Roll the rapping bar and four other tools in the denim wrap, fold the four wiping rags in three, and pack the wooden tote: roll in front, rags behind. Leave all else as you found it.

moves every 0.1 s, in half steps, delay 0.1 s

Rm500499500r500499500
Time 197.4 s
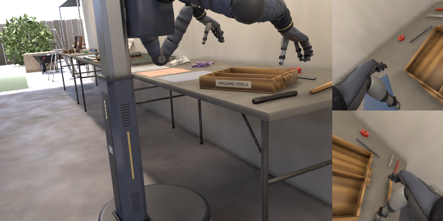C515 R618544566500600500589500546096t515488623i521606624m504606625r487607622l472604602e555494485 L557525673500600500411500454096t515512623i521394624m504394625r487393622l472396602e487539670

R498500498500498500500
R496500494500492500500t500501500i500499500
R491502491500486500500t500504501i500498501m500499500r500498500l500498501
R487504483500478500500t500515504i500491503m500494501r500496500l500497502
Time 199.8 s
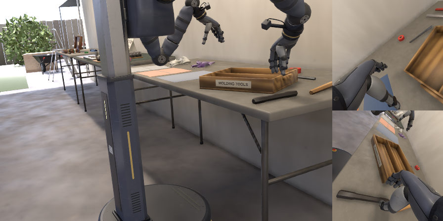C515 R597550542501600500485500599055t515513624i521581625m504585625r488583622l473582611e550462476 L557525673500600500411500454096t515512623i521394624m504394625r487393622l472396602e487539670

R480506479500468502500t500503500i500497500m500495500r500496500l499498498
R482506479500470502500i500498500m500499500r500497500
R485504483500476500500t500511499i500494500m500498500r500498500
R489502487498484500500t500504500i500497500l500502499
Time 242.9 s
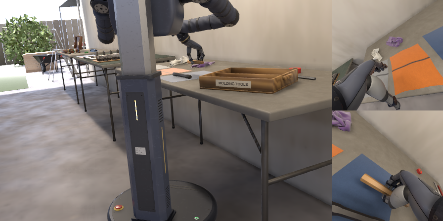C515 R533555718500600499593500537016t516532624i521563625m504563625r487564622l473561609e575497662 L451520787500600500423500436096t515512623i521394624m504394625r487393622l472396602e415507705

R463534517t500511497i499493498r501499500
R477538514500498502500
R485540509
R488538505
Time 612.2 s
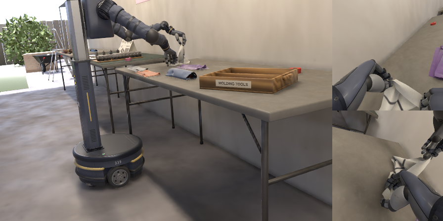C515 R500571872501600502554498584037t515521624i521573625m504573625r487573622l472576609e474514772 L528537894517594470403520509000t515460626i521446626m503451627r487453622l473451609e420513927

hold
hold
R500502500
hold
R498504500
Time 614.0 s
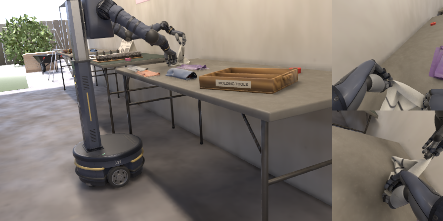C515 R500572873502600502554498584016t515534623i521564625m504566624r487562622l472564609e474515772 L528537894517594470403520509000t515460626i521446626m503451627r487453622l473451609e420513927

Rt500486502m500506502r500508500
Rt500489501m500503501r500501500
Rm500500501
Rm500499499
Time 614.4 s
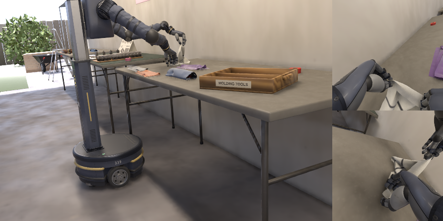C515 R500572873501600502554498584034t515521624i521570625m504571626r487571622l472572609e474515772 L528537894517594470403520509000t515460626i521446626m503451627r487453622l473451609e420513927

hold
Rt500502500r500496500l500497500
Rt500506499i500498500m500498500r500494500l500495500
Rt501512498i500496499m500497500r500495500
Rt501518496i500493498m500496499
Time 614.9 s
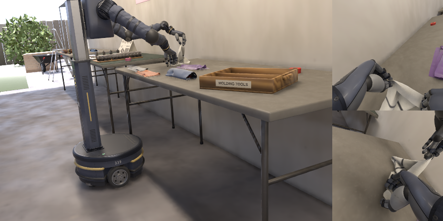C515 R500572873501600502554498584032t515522624i521569625m504569625r487566622l472569609e474515772 L528537894517594470403520509000t515460626i521446626m503451627r487453622l473451609e420513927

Rt501516496i500493498m500496499r500499500l501498500
Ri500494499m500496499r500498500l501498500
Rt501505499m500496500r500497500l500497500
Rt500503500i500497500r500497500l500497500
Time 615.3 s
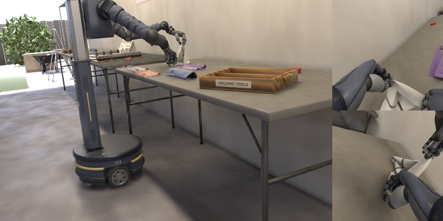C515 R500572873501600502554498584008t516539620i521561623m504564624r488564622l473566609e474515772 L528537894517594470403520509000t515460626i521446626m503451627r487453622l473451609e420513927

Rt500503500i499497500m500497500r500497500l500497500
Rt500503500i499497500m500497500r500497500l500497500
Rt500504500i500497500m500497500r500497500l500497500
Ri500497500m500497500r500497500l500497500
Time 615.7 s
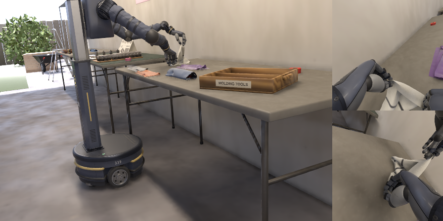C515 R500572873501600502554498584001t516542620i520557623m504560624r487560622l472562609e474515772 L528537894517594470403520509000t515460626i521446626m503451627r487453622l473451609e420513927

Rt500504499i500496499m500497499r500497500l500497500
Rt500504498i500496499m500496499r500496500l500497500
Rt500504498i500496499l500497500
Rm500497500
hold
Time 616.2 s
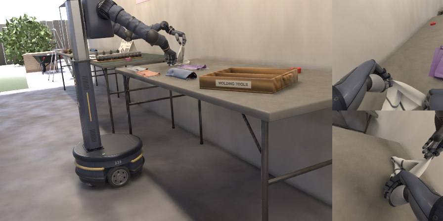C515 R500572873501600502554498584000t516545620i521555623m504557624r487556622l472557609e474515772 L528538894517594470403520509000t515460626i521446626m503451627r487453622l473451609e420513927

Rt501504499i500496499m500497500r500498500l500499500
Rt501505499
Rl500499500
Rt501506498i500495499m500497499r500498500l500498500
Rt501507498
R500498500m500496499
R500494500i499494498r500498499l500499500
R500488500m501496499l500499500
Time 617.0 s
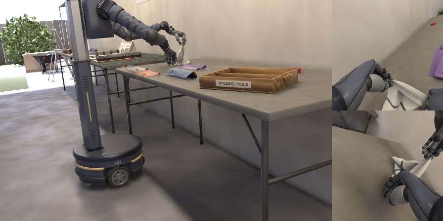C515 R500572873501600502554498584000t516545621i521554624m504555625r487553622l472554609e474515772 L528538894517594470403520509000t515460626i521446626m503451627r487453622l473451609e420513927

R500482498t501508497r500498500l500498500
R502478498502504500500m501496499
R504478496504508500500m500496498
R506478494504510500500i499493498
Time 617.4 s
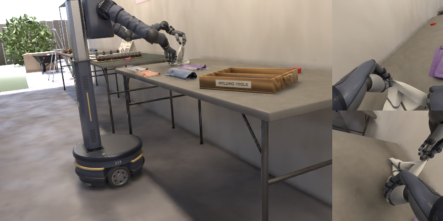C515 R500568872502600503556497583000t516545622i521554624m504555625r487551622l472552609e475514771 L528537894517594470403520509000t515460626i521446626m503451627r487453622l473451609e420513927

R508480493504510500500
R510480493504510500500m500496498
R510480493504510500500t501509497i500493497m500495498r500499500
R508484493502508500500
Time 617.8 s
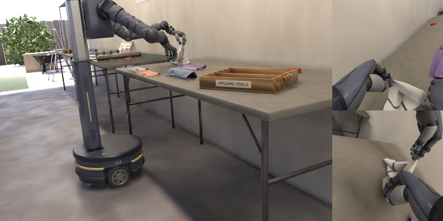C515 R502563871502600506562494579000t516545622i520553625m504555625r487551622l472552609e474513769 L528537894517594470403520509000t515460626i521446626m503451627r487453622l473451609e420513927

R504490498502506500500
R502494500m501495498l501499500
hold
hold
hold
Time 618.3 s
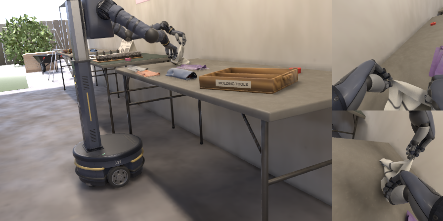C515 R503562870502600507564493576000t516545622i521554625m504554625r487550622l473551609e474513768 L528537894517594470403520509000t515460626i521446626m503451627r487453622l473451609e420513927

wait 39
R504492500502502498500 L496494504502498498500
R508482499 L493488509502496498500
R512466499506506496500 L489480517504492496500
R516452501508508493500 L486472523506490494500
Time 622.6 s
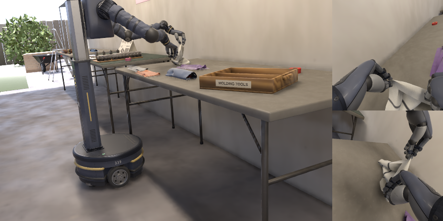C515 R504559870504600508565492575000t516545622i521554625m504554625r487550622l473551609e474513768 L527536895519594471403522507000t515460626i521446626m503451627r487453622l473451609e419513928

R520444501509508491500 L482468527507488491500
R524440500509508491500 L480464530509486491500
R524440498509508491500e510482493 L478464532509486491500
R524438500509508491500e512480495 L478462532509486491500
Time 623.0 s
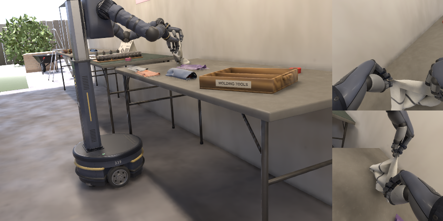C515 R509547871510598514569483570000t516545622i521554625m504555625r487550622l473551609e475511767 L524529902527594479404528499000t515460626i521446626m503451626r487453622l473451609e414514932

R522436500509508491500 L478464530507486491500
R522438500509510491500 L478464530507486491500
R522438500509510489500 L480464528507486491500
R522440502509510489500 L482462525507486489500
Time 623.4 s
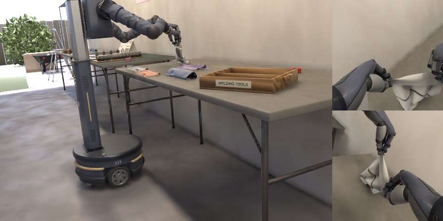C515 R514534871518596520572473564000t516545622i521554625m504555625r487550622l473551609e477507766 L519521909535593488406534491000t515460626i521446626m503451626r487453622l473451609e410515936

R523440506511508491500 L482462523507486489500
R523438510513508491500 L482462523505486490500
R523438510513510489500 L484460523505488490500
R523440508513510489500e509488509 L484458523505488490500
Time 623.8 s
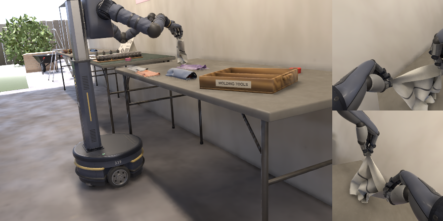C515 R519520873526593527574463556000t516545622i521554625m504555625r487550622l473551609e479506767 L516513914543590496411542483000t515460626i521446626m503451627r487453622l473451609e407516939

R523442508513510489500 L484458521505486490500
R523442508513510489500 L481460519505486488500
R521442509513510489500 L482460521507486487500
R519440509513508489500 L482458523507486489500
